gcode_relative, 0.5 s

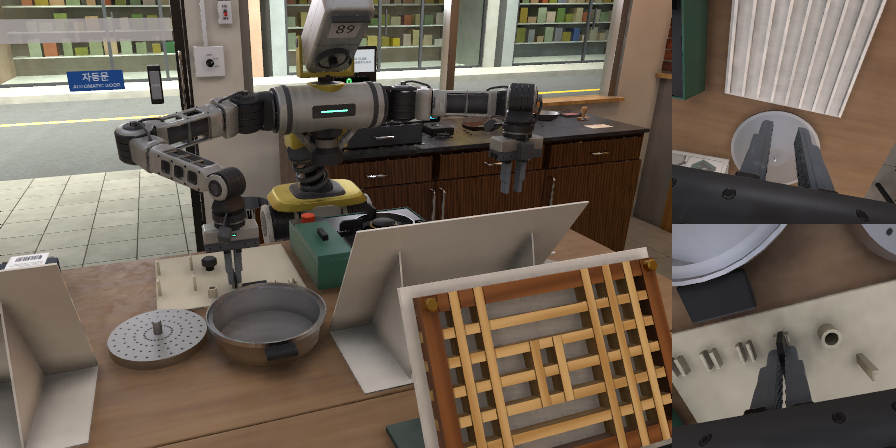R 406 -324 34, 0 0 -100, -1 -100 0, 5. L 432 333 174, -1 0 -100, 1 100 0, 24. Base. Camera 1477 -443 564, -89 29 -36, 31 95 -1

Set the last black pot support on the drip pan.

T1 G91 G1 X-0.4 Y-0.2 Z62.0 A0.0 B0.0 C0.0 S4.1
